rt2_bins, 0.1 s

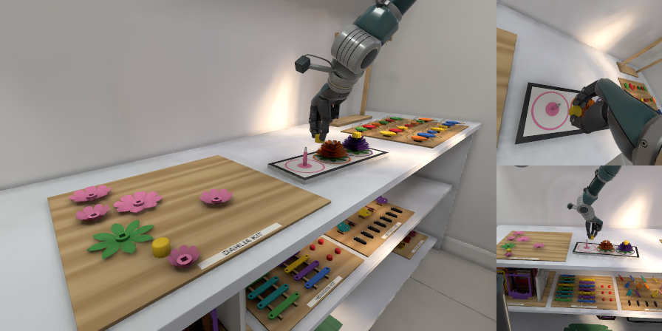R 327 -491 102, 0 1 -100, 67 -75 0, 19, tips 16 28 124, 24 62 126, 6 63 125, -10 43 56, -22 41 51. Base. Camera 100 158 261, 54 -77 -35, -82 -57 -2

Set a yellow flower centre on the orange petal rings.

0 126 117 128 128 129 127 244 128 128 128 128 128 128 128 128 128 128 128 128 128 128 128 128 128 128
